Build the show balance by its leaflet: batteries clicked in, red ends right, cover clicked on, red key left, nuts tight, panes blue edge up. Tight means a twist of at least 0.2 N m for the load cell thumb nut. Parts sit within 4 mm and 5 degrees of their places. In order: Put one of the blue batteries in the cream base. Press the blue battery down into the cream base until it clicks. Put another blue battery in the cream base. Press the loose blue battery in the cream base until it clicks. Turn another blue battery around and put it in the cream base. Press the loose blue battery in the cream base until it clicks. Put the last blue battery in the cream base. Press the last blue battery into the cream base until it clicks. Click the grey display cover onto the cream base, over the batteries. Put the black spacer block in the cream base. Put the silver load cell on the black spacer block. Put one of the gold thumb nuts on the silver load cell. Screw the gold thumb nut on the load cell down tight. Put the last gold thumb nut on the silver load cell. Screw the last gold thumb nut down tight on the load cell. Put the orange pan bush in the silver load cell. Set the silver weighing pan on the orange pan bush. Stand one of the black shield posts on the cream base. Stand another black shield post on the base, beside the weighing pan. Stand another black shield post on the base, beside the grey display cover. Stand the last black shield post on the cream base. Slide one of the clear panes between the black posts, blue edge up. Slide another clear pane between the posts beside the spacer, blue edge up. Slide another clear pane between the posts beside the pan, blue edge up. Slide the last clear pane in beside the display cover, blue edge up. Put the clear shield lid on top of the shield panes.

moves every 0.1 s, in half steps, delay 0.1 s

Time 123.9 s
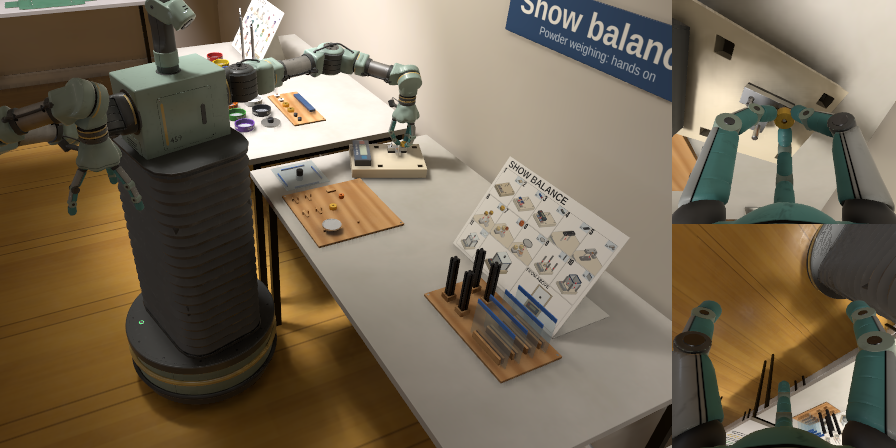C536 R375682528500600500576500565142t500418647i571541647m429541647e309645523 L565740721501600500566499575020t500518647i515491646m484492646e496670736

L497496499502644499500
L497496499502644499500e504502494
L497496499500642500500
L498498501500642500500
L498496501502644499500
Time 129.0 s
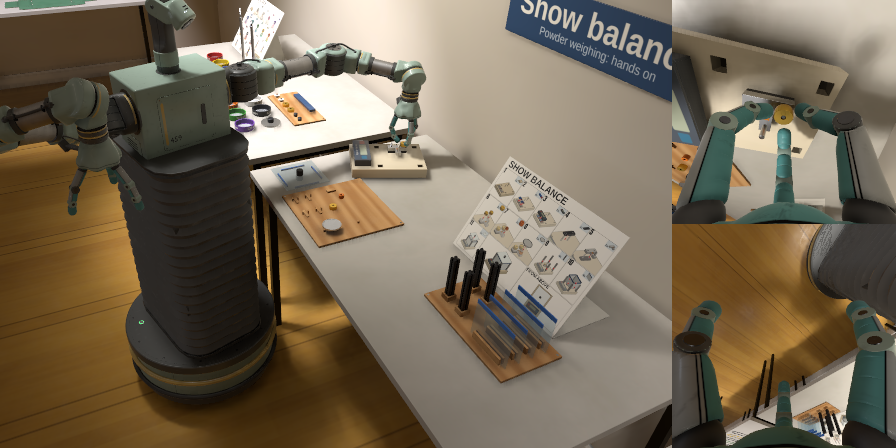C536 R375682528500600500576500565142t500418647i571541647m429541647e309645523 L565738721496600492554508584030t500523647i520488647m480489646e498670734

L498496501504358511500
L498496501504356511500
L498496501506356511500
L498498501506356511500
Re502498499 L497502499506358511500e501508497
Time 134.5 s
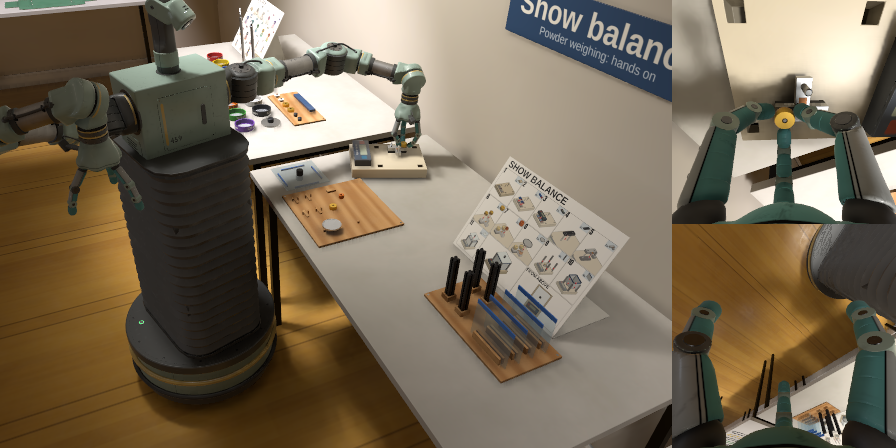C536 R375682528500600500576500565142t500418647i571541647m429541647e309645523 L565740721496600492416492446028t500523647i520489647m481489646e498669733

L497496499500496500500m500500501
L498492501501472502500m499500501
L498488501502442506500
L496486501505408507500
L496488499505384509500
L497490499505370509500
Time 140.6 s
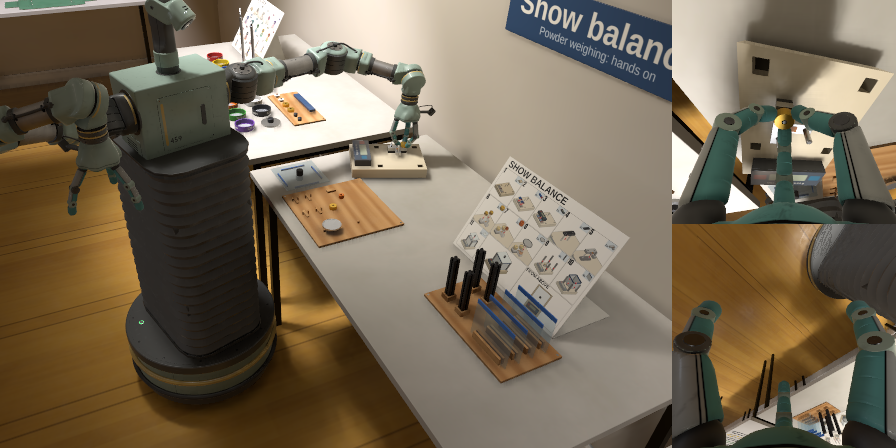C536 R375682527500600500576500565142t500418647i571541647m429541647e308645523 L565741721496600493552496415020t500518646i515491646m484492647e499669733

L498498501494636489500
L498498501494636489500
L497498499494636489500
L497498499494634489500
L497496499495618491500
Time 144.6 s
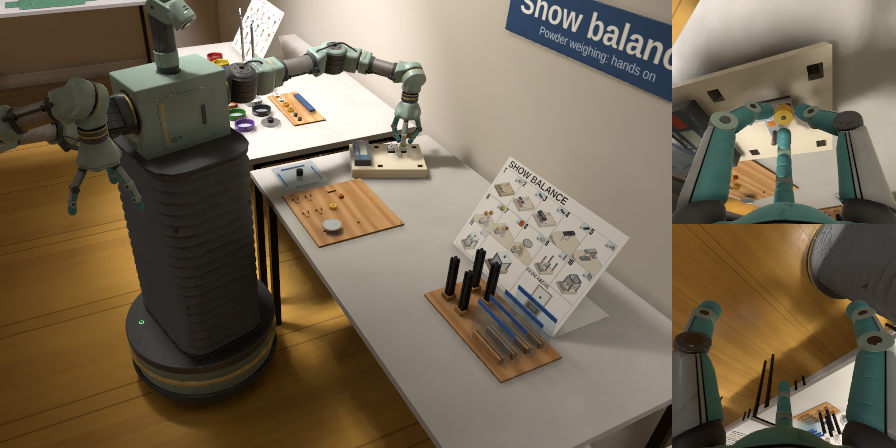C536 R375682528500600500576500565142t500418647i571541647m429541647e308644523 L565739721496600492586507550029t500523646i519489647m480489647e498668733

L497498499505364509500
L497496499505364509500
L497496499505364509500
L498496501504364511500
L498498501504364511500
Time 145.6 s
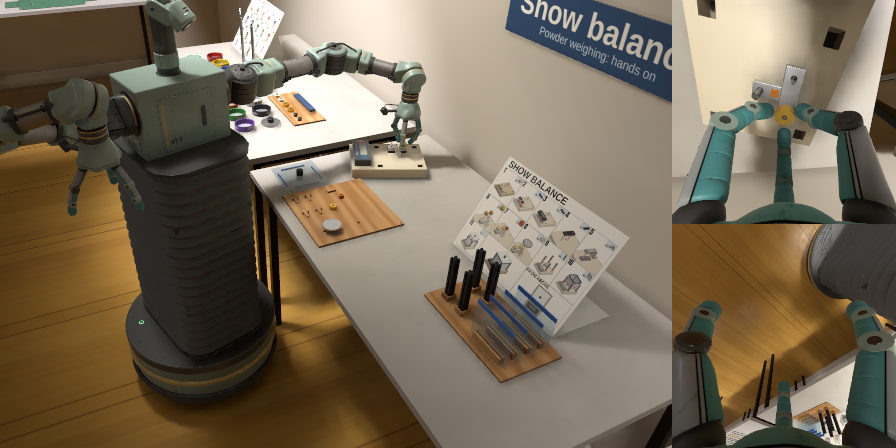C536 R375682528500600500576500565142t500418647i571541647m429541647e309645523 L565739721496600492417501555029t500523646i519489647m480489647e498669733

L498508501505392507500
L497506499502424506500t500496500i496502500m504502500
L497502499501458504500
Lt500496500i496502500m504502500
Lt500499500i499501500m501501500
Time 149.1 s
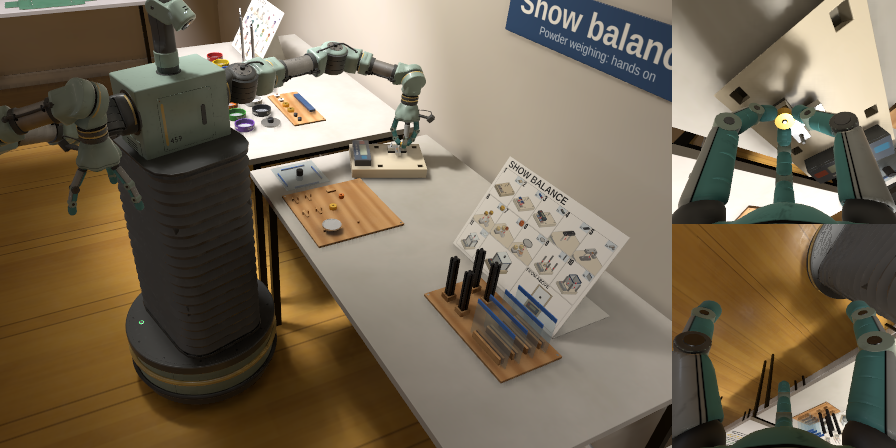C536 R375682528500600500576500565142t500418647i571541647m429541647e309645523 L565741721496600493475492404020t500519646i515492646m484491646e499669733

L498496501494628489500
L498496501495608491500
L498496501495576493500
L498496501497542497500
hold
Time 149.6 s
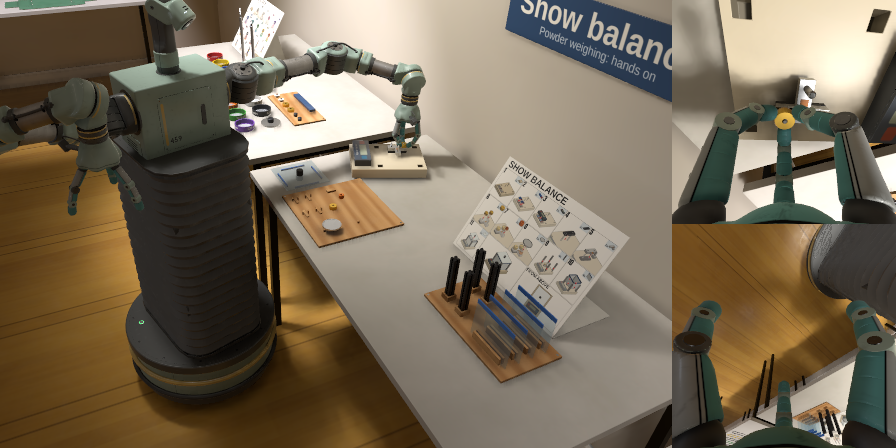C536 R375682528500600500576500565142t500418647i571541647m429541647e309645523 L565741721496600492417492445020t500519646i516492646m485492646e499668733

L497496499500504500500
Lt500494498i494504497
hold
Lt500496498i495503498m505502498
Lt500499499i498501499m502501499
Lt500501500i501500500m499500500
Lt500502500i502499500m498499500
Lt500503500i502499500
Lt500502500m499499500
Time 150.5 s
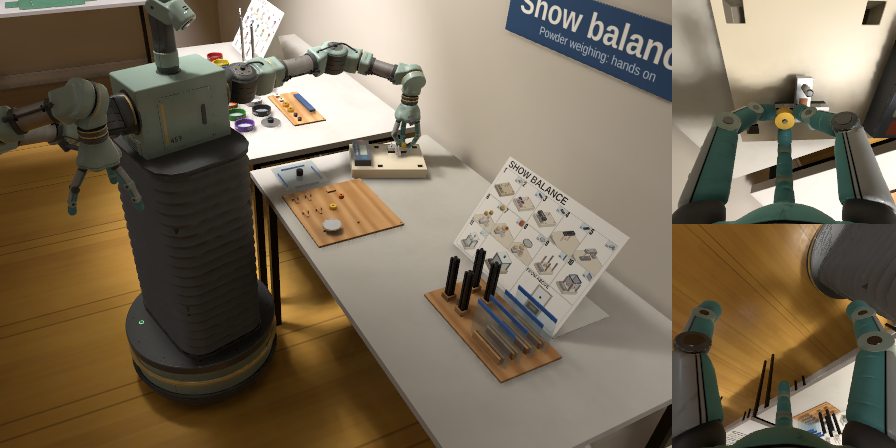C536 R375682528500600500576500565142t500418647i571541647m429541647e309645523 L565741721496600492416492446024t500521646i517491646m483491646e499668733

L496496501500496500500t500501500
L496492501501472502500
L496488501501442504500
L498484501505408507500i501499500m499499500
L498486501505384509500m498499500
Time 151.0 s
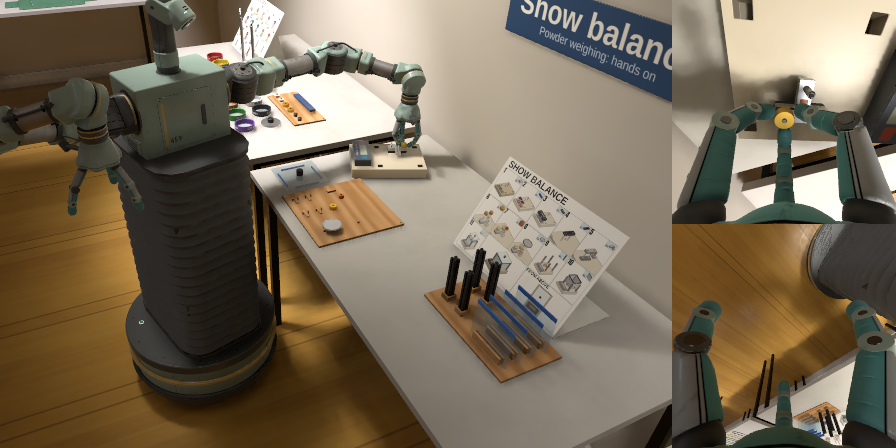C536 R375682528500600500576500565142t500418647i571541647m429541647e309645523 L565740721496600492429491430026t500522646i518490646m482490646e499668733

L498490501506370511500t500501500i501499500m498499500
L498494501506364511500
L498496501506364511500
Re502498499 L497496499506364511500m500499500e500508500
L497496499505364509500
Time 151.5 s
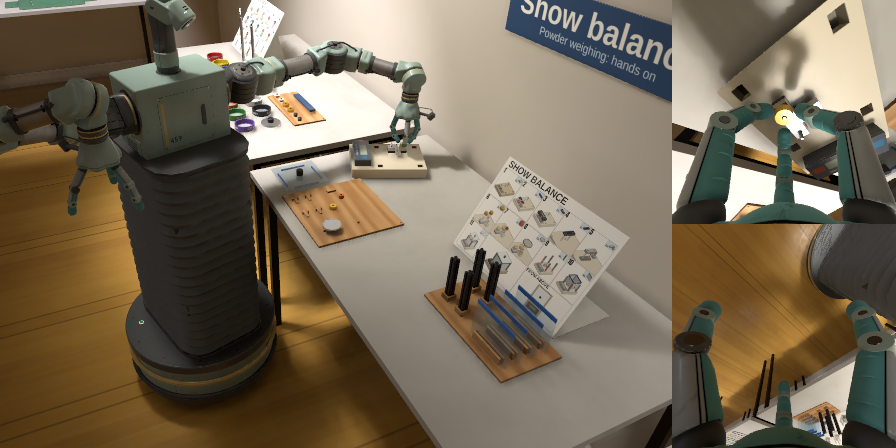C536 R375682528500600500576500565142t500418647i571541647m429541647e309645523 L565739721496600492517493402029t500523646i519489646m480489646e499668733

L497496499505364509500
L496496501506364511500
L496496501506364511500
L497496499506364511500
L498496501506364511500
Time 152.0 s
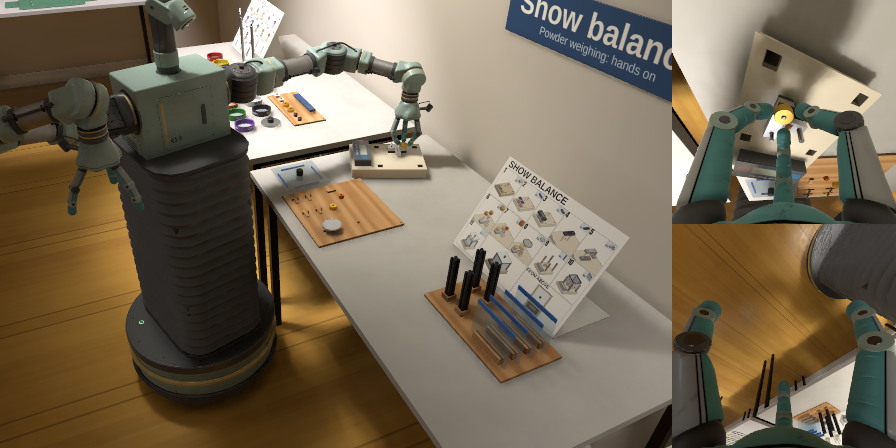C536 R375682528500600500576500565142t500418647i571541647m429541647e308645523 L565739721496600492593501462029t500523646i519489646m480488646e498668733

L498496501506364511500
L498496501506364511500
L497498499506364511500
L497498499506364511500
L497496499505364509500
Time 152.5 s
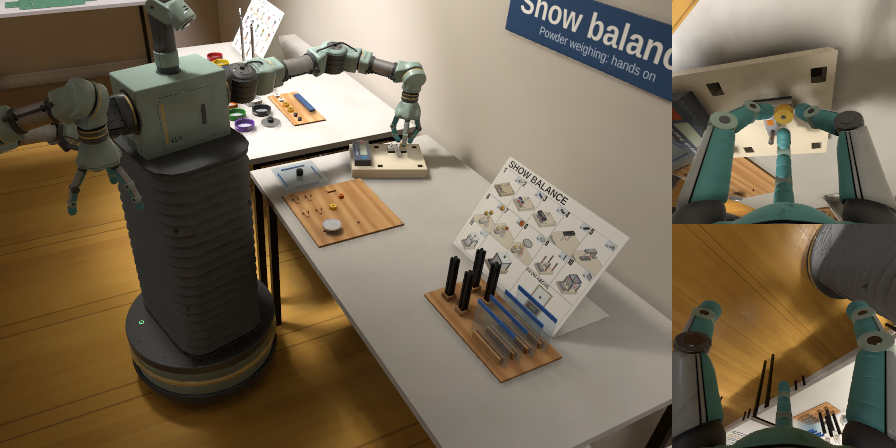C536 R375682528500600500576500565142t500418647i571541647m429541647e308645523 L565739721496600492581508558029t500523646i519489646m480488646e499668733

L496496501505364509500
Re502498499 L496496501506362511500e500508500
L496496501506362511500
L499496498506364511500
L498496501506364511500
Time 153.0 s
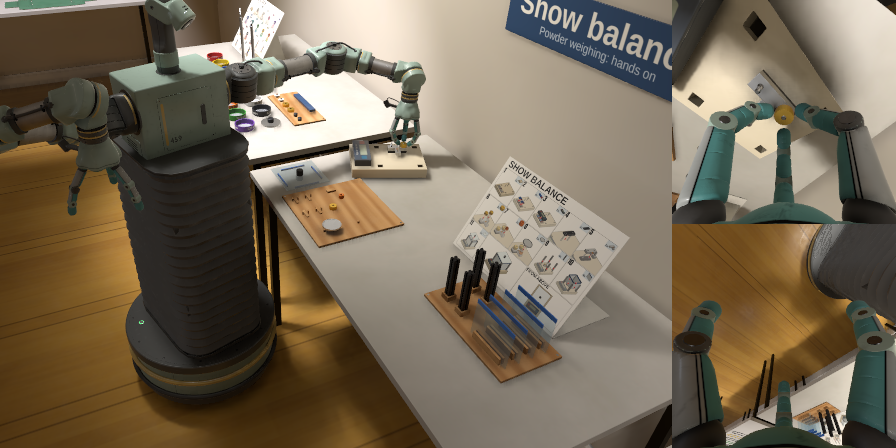C536 R375682528500600500576500565142t500418647i571541647m429541647e308645523 L565739721496600492493507599029t500523646i519489646m480488646e498669733

L498498501506364511500
L498498501505364509500
L497500499505364509500
L497504499505368509500
L496506499503384509500
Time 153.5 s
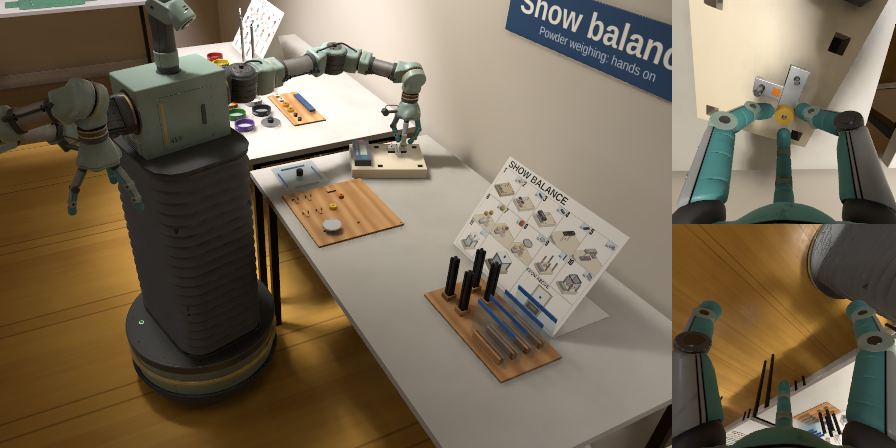C536 R375682528500600500576500565142t500418647i571541647m429541647e308644523 L565739721496600493412500547029t500523646i519489646m480488646e498669733

L497506499503406508500t500497500i497501500m503502500
L496504501501440504500t500496500i496502500
L498500501t500496500m503502500
Lt500496500i496502500m504502500
Lt500499499i498501499m501501499
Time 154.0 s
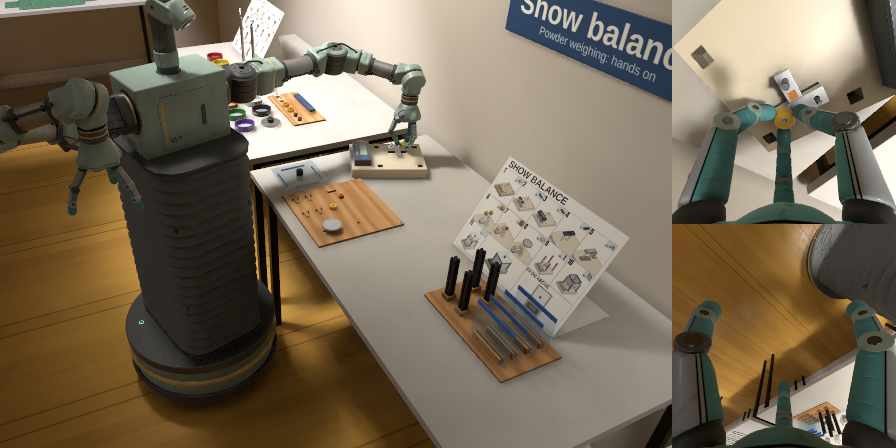C536 R375682528500600500576500565142t500418647i571541647m429541647e308644523 L565741721496600492400496496023t500520646i517490647m483490646e499669733

L498496501500500500500t500496498i494503497m505503497
L498498501500506500500t500495498i493504497m506504497
L498496501499530498500t500494498i493504497
L498496501498562494500
L498496501497598492500
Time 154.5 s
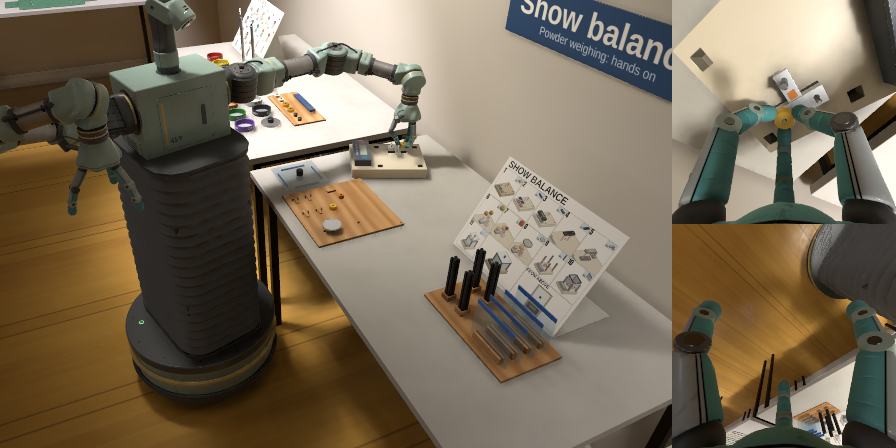C536 R375682528500600500576500565142t500418647i571541647m429541647e308644523 L565741721496600492401497511020t500519646i515491646m484492646e499669733

L496496501495622491500i494505497m506502498
L496496501494636489500
L498496501494640489500i493506496m507502497e501504497
L498496501493640487500m507503497
L498496501494640489500
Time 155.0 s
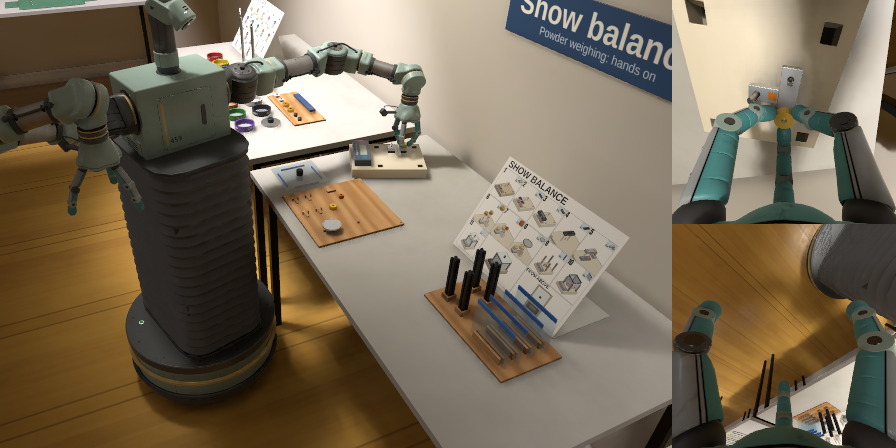C536 R375682528500600500576500565142t500418647i571541647m429541647e308645523 L565741721496600492452505587020t500518646i515490646m485491646e499669733

L498496501494642489500
L498496501495642487500
L498496501493642487500
L498496501493642487500
L498496501494642489500
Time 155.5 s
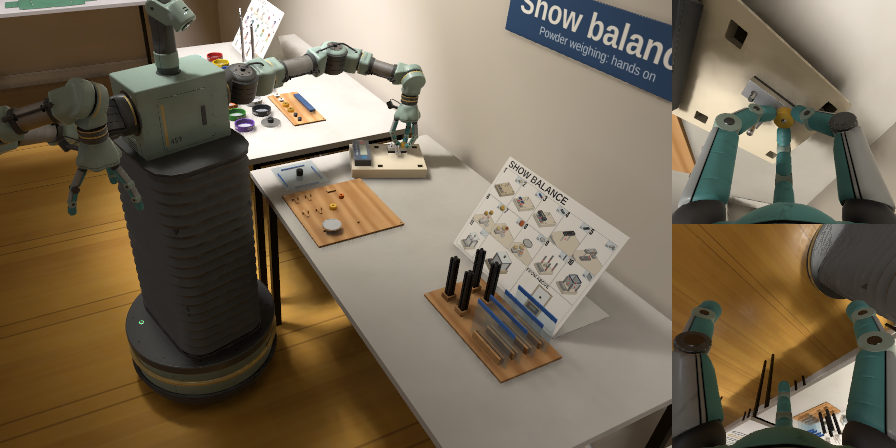C536 R375682528500600500576500565142t500418647i571541647m429541647e309645523 L565741721496600492552509585020t500518646i515490646m485491646e499669733

L498496501494642489500
L498496501494640489500
Re501500497 L498496501494640489500i494508496e500506500
L498496501493640487500
L497496499493640487500m509502496
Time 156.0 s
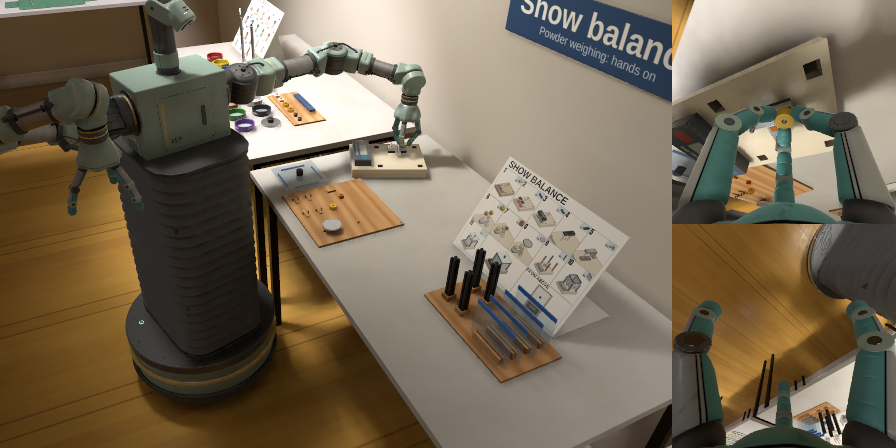C536 R375682528500600500576500565142t500418647i571541647m429541647e309645523 L565741721496600492600504499020t500518646i515490646m483492646e499669733

L497498499494626489500
L497496499497600492500
L498496501498564494500m511499496
hold
hold
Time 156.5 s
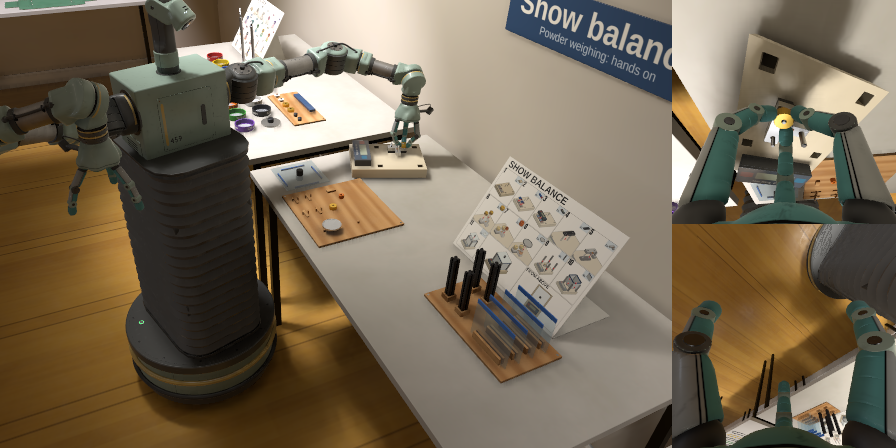C536 R375682528500600500576500565142t500418647i571541647m429541647e309645523 L565741721496600493578498437020t500518646i515491646m483493646e499669733

Lm511498496
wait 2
Lt500498499i497504498m506499498
Lt500501500i499500500m500501500
Lt500502500i501499500m499499500
Lt500503500i503499500m498498500
Li503499500
hold
Lm499499500
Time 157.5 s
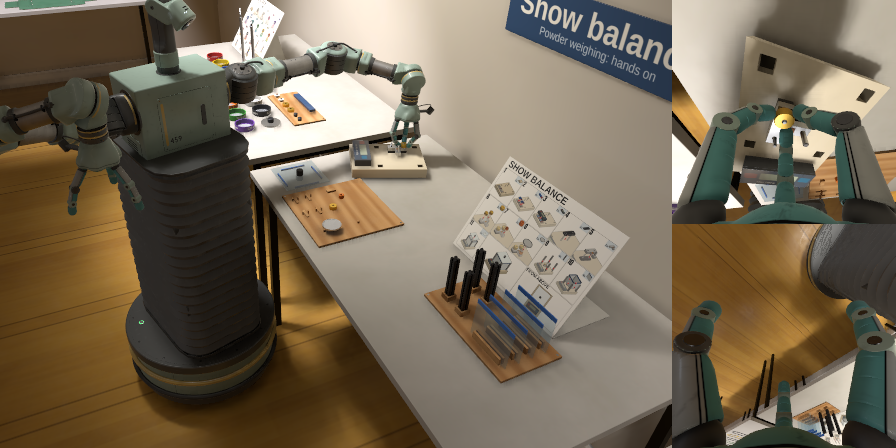C536 R375682528500600500576500565142t500418647i571541647m429541647e309645523 L565741721496600492577498436027t500521646i518489646m480491647e499669733

Lt500501500i501499500m500498500
L497494499500494500500i501499500
L497488499501482502500t500502501i501499501m500498500
L497486499503466501500i501500501
L497490499506452500500m500499500
L496498499510450499500
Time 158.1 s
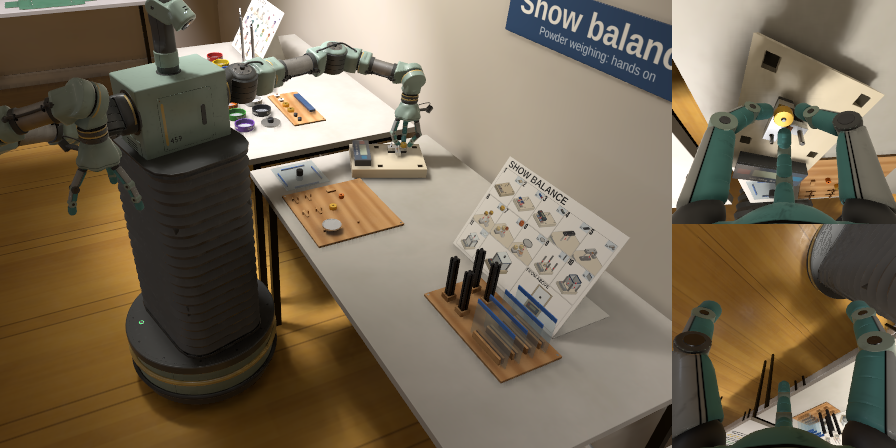C536 R375682528500600500576500565142t500418647i571541647m429541647e309645523 L565739721497600493586499450030t500523647i520489647m480489647e498668734

L495506498513458495500
L496506499511472494500t500494500i495503500m505502500
L497504499507486495500
Lt500494500i495503500m505503500
Lt500499500i499501500m505503500
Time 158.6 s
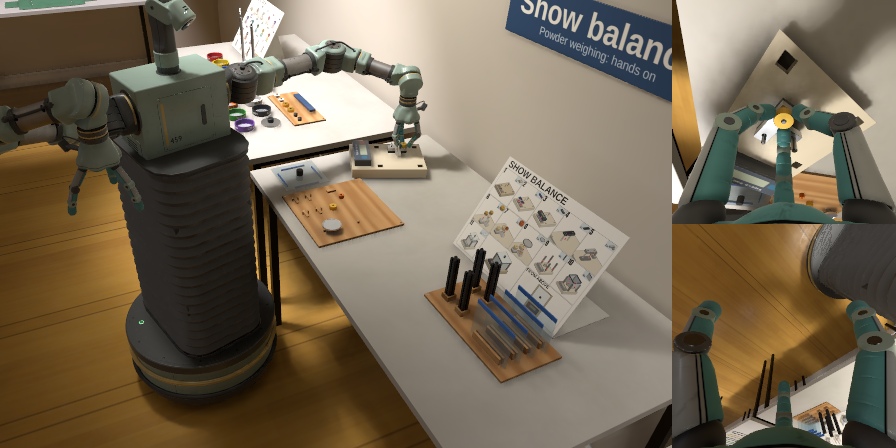C536 R375682528500600500576500565142t500418647i571541647m429541647e309645523 L565741721500600500595500468022t500518647i516490648m483490647e497668735

Lt500492496i490506494m509506495
Lt500485492i480511488m518511489
Lt500482490i477513485m521513485
Lt500486493i481511489m517510490
Li482512489
hold
L498498501500514500500
L498498501500538500500
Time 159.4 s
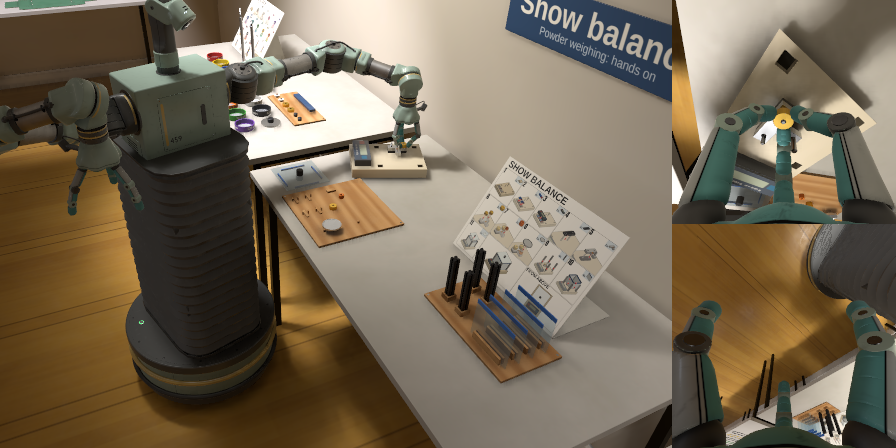C536 R375682528500600500576500565142t500418647i571541647m429541647e309645523 L565741721500600500595500468018t500517646i515491646m485491646e497668735

L498498501500568500500
L498498501500598500500
Re502498499 L497498499500606500500t500486493i483514489m521507489e500506500
L496498499500594500500t500484492i482517487m525506487
L496498499500566500500t500482490i482520485m528504484
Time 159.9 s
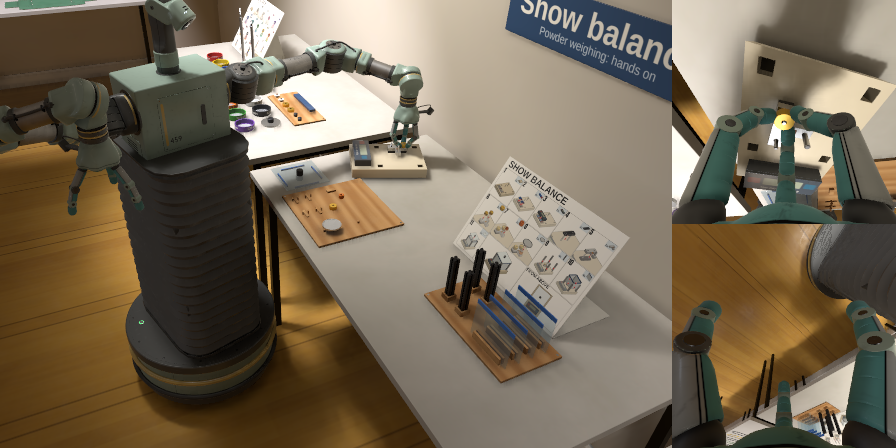C536 R375682528500600500576500565142t500418647i571541647m429541647e309645523 L565741721500600500562500422019t500517646i511488646m482497646e497668734

L496496499500538500500t500481490i482523485m530503484
Li483525484m529501485
L499496503i483526484m529499486
hold
Li483527483m529498485
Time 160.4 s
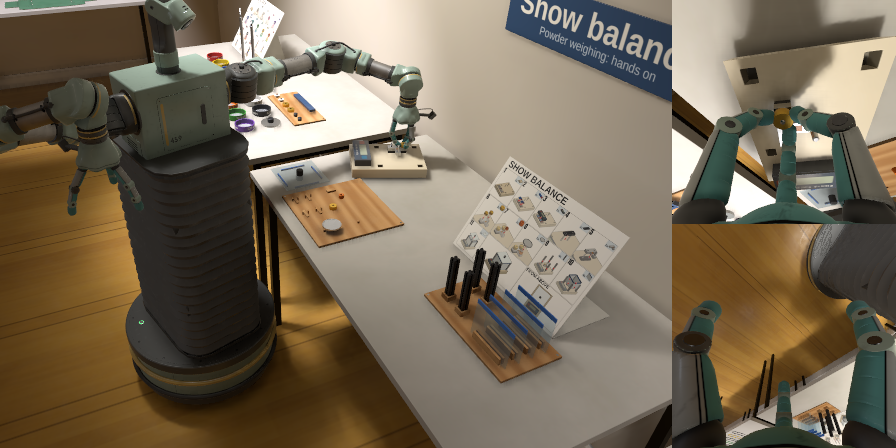C536 R375682527500600500576500565142t500418647i571541647m429541647e308645523 L565741721500600500543500410018t500516646i511486646m483498645e497668734

L499496503500502500500i484528483m530497485
L499496503500516500500
L499496503499534498500t499481490i484529483m530495486
L499496503499544498500
L499496503499542498500t499481490i483530482m530495485
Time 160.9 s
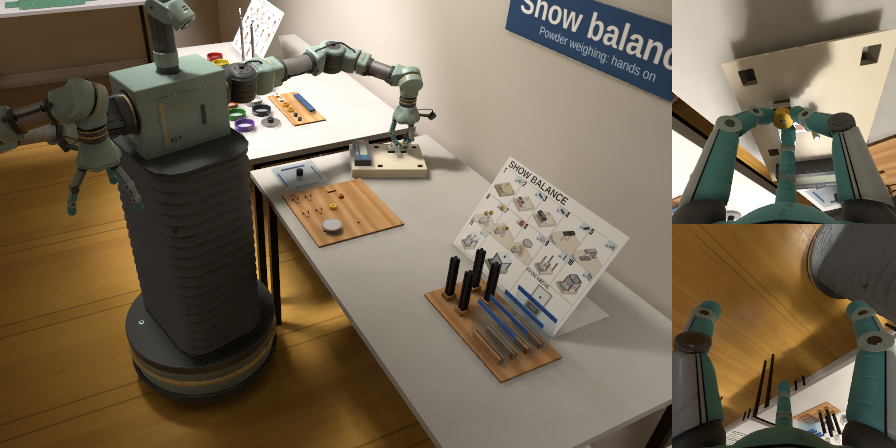C536 R375682527500600500576500565142t500418647i571541647m429541647e308645523 L565741721500600500533500405018t500516646i513487646m484497645e497668735

L501496502500530500500
Lt499480489i484530482m525502486
Lt499479489i484530481m520506488
L497498499500502500500i485528482m499511500
Lt499477487i483522484m499516498
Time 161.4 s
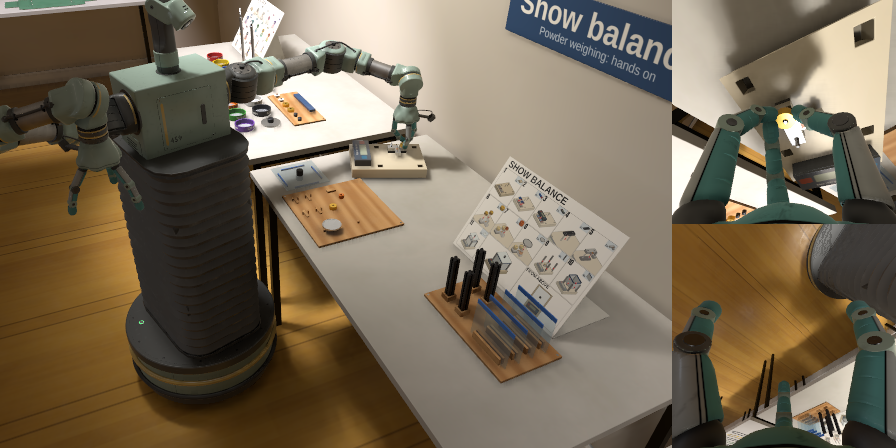C536 R375682528500600500576500565142t500418647i571541647m429541647e308645523 L566741721500600499517499401015t500516646i515502644m508487635e498668734

L493496505t500482490i480495492m498518498
L495496504
L495496504500508500500
L495498504500522500500t500481490i481495493m498518497
L495498504500536500500
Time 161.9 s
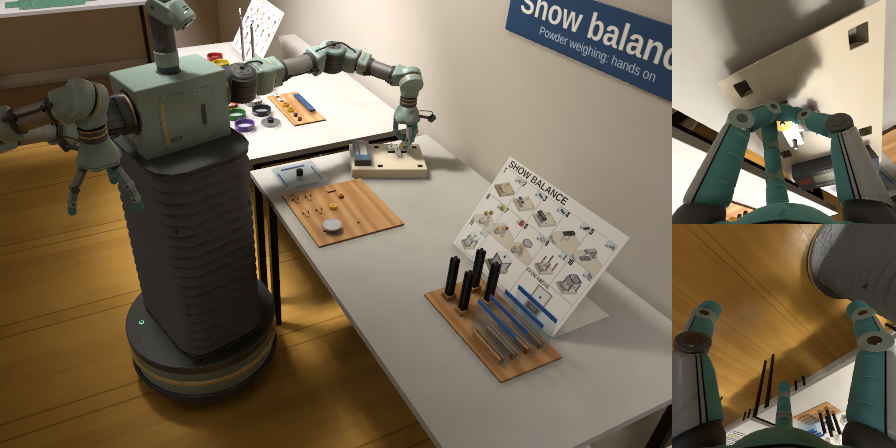C536 R375682528500600500576500565142t500418647i571541647m429541647e308645523 L566741720500600499513499401014t500514646i509510639m510486636e497668734

L493498505500540500500i482495494m498518498
L493498505501534502500t500483492i484494495m496517499
Lt500485492i486494496m495516499
Lt500487493i488493497m493514500
Lt500490494i491491499m491513502
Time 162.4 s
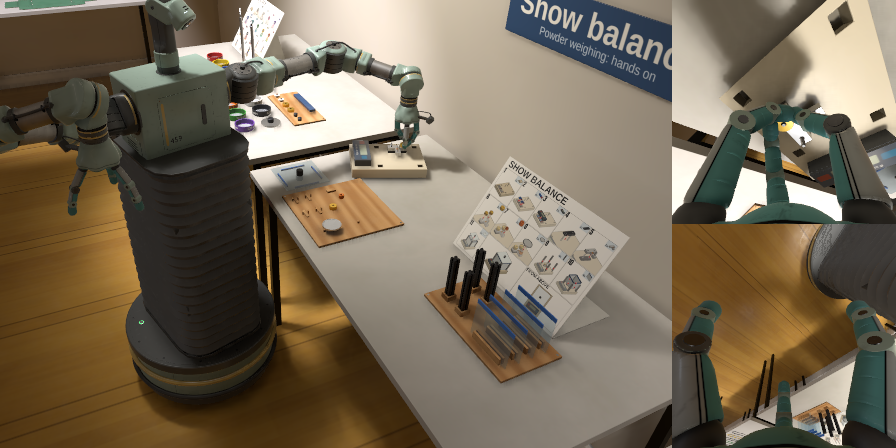C536 R375682527500600500576500565142t500418647i571541647m429541647e308645523 L566741720500600499491500400012t500514647i508509640m508486638e498668734

L491500505500500500500t500491496i493490501m489512504
Lt500492496i494490501
hold
Li495490501m489511504
L489502506501498502500t500493496i497492501m489509504
Lt500496497i500490502m487507505
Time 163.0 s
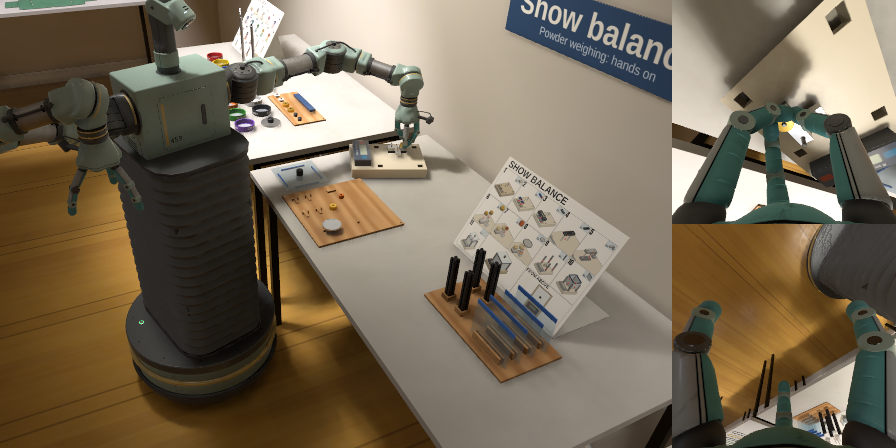C536 R375682527500600500576500565142t500418647i571541647m429541647e308645523 L566741720501600499489500401012t500514646i508508640m507486638e497668734

Lt500503499i507486505m480504507
Lt500508500i512483506m475501509
L489500506t500508501i513482507m472500510
Lt500507501i510486504m469498511
Li503493501m468498510
Lt500501500i500498500m472499507
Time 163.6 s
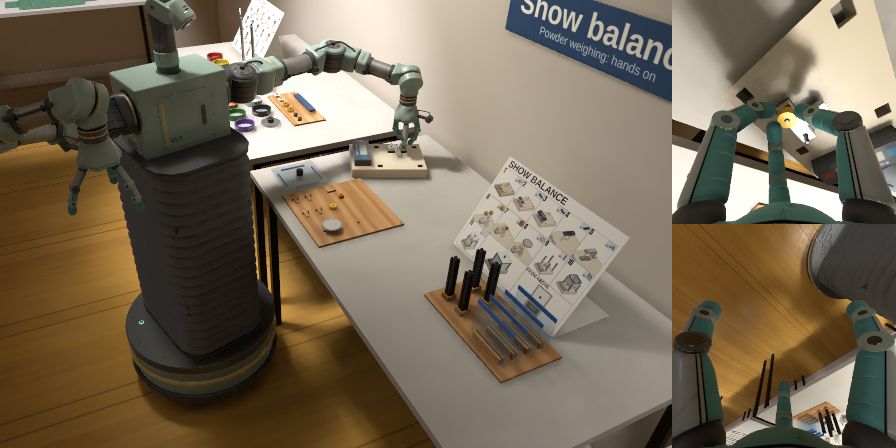C536 R375682528500600500576500565142t500418647i571541647m429541647e308645523 L565741721500600500490500400030t500524647i522489647m485486646e497668735

L499498498500496500500t500499500i498500500m495502501
L500492500496480501500m506502499
L498488501493458505500m510502498
L499484503490428508500
L498484501491406510500m505503498
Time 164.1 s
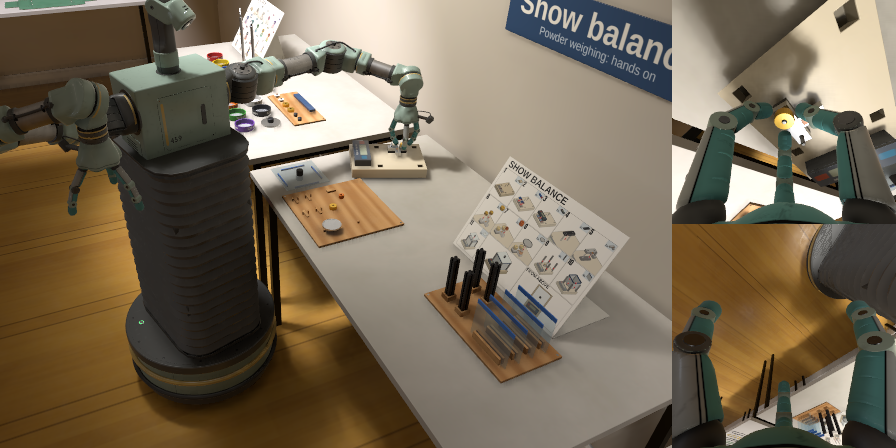C536 R375682528500600500576500565142t500418647i571541647m429541647e308645523 L565740721499600497505497400033t500524647i520488647m478487648e498668734

L498488501495392510500m502502499
L498494501501386508500
L498500501508386504500
L496504499513390500500
L495506498512408498500e494504508
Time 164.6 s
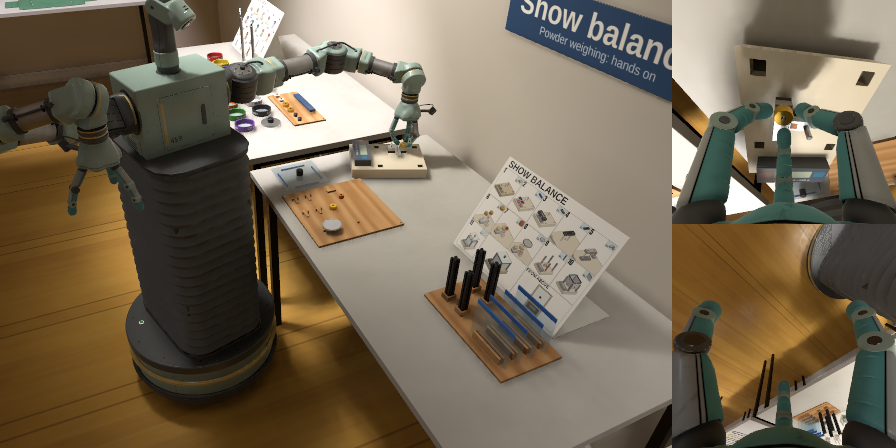C536 R375682528500600500576500565142t500418647i571541647m429541647e308645523 L565740721497600494575499434030t500524647i520488647m480489646e498668734

L495504498509430497500t500495500i496503500m504502500
L497502499507460495500t500494500i495503500
Lt500494499i495503499m504502500
L498498501502494499500t500494499i494503499m504502500
Lt500496498i494503497m505503498
